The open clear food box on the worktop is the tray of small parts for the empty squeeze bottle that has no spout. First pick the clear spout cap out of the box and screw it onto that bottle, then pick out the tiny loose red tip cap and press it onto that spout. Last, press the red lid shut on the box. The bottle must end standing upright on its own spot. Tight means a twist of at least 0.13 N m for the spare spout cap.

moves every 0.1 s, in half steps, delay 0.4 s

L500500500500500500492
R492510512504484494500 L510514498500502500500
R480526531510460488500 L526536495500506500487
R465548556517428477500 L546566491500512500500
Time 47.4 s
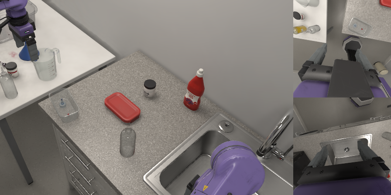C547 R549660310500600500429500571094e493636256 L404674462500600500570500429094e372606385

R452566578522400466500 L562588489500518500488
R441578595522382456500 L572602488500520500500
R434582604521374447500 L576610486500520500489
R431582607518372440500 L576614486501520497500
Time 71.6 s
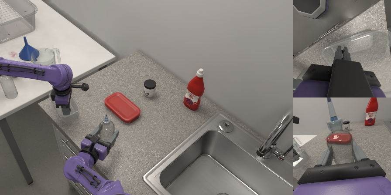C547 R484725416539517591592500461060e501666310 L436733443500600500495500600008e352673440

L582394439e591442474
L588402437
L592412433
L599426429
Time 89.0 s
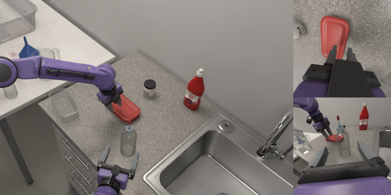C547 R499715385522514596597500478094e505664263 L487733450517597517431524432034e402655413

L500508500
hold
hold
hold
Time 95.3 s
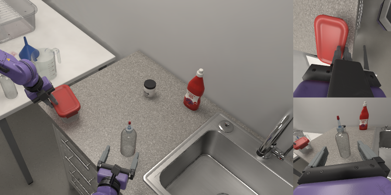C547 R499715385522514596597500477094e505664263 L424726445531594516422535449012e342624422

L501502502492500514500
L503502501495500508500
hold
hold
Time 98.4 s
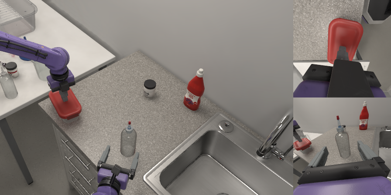C547 R499715385522514596597500478094e505664263 L434725451500600500416500446000e363632426

L500530500
hold
hold
hold
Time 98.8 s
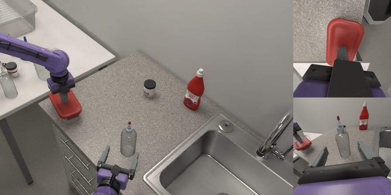C547 R498715385522514597597500478094e505664263 L434727451501600501416501445000e364632426

L498516501
L498504501
L498486501
L500466500
L500430500e479478491
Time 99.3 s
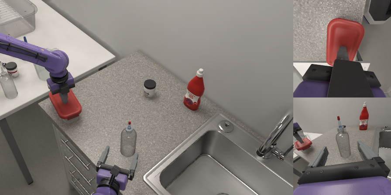C547 R498715384522514597597500478094e505664263 L434727451501600501416501445000e364632426

L499400496500500500522
L489380489
L480374480500500500540
L466374466500500500538
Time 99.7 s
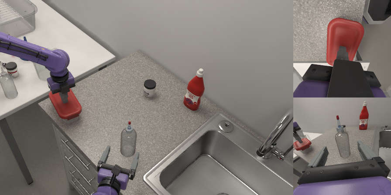C547 R499715385522514596597500477094e505664262 L434725451500600500416500445000e363630425

L456376457498500501540
L451384450498500501534
L452396452
L465428464
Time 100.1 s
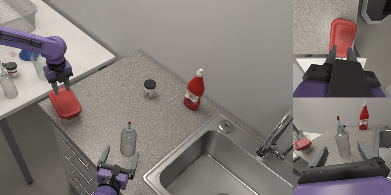C547 R499715385522514596597500478094e505664263 L432706449501600500416501445060e356623421

hold
hold
hold
hold
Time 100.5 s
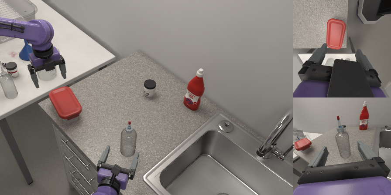C547 R499715385522514597597500478094e505664263 L424688442501600500416501445094e345616414

hold
hold
hold
hold
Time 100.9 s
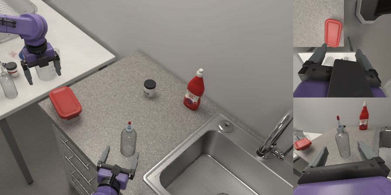C547 R499715385522514596597500478094e505664263 L423685441500600500416500445094e344615413

hold
hold
hold
hold
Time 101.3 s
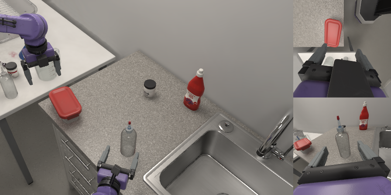C547 R499715385522514596597500478094e505664263 L423685440500600500416500445094e344615413

hold
hold
hold
hold
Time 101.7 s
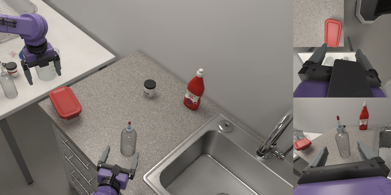C547 R499715385522514596597500478094e505664263 L423685441500600500416500445094e345615413

hold
hold
